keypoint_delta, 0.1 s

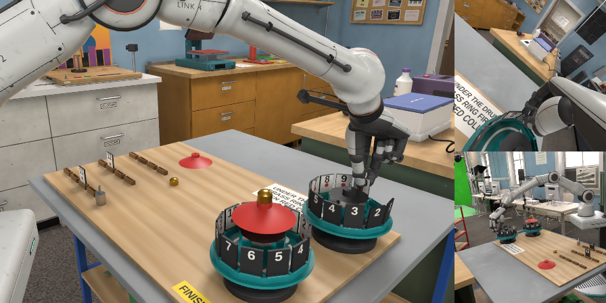R 317 339 774, 7 100 3, 66 -7 75, 0, tips 21 56 177, 34 76 178, 9 77 178, -14 61 79, -31 60 72. Base. Camera 465, 1 34 94, 100 -2 0

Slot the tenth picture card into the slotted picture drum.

R494499503500501503497501506t501509497i499495498m499496498r500500500l501500500 B500500500
